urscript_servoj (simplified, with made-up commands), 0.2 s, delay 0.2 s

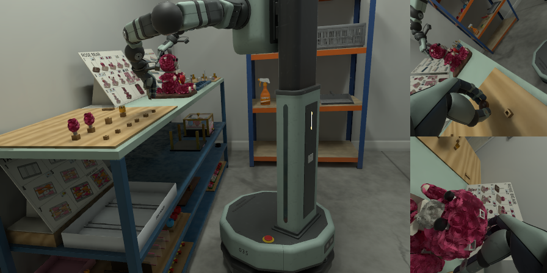R joints 103 -3 33 32 -3 -49 -77, 690 2 965, 24 -4 -97, 18 98 1, 61, tips 12 -10 103, 13 89 104, 6 37 63, -8 34 55. L joints 117 102 56 115 56 -16 -132, 349 374 853, 5 2 -100, -52 85 -1, 14, tips 13 -26 104, 20 -52 105, 6 -54 105, -8 -36 47. Torso joints 712. Base. Camera -654 1120 1026, 66 -69 -28, -73 -68 -7
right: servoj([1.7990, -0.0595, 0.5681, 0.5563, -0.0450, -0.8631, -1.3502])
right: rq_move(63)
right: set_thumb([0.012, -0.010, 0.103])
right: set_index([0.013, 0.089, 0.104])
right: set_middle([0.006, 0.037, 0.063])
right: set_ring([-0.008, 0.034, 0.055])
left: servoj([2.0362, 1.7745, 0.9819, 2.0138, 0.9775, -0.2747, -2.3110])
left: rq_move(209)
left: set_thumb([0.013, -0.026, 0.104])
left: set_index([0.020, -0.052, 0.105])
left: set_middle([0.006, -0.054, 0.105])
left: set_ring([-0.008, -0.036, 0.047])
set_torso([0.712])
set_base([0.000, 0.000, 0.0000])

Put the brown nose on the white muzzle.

right: servoj([1.7998, -0.0592, 0.5683, 0.5578, -0.0450, -0.8622, -1.3500])
right: rq_move(62)
left: servoj([2.0923, 1.7332, 1.0024, 2.1203, 0.8496, -0.0695, -2.2182])
left: rq_move(254)
left: set_thumb([0.014, -0.036, 0.101])
left: set_index([0.019, -0.046, 0.103])
left: set_middle([0.005, -0.049, 0.103])
set_base([0.000, 0.000, 0.0001])
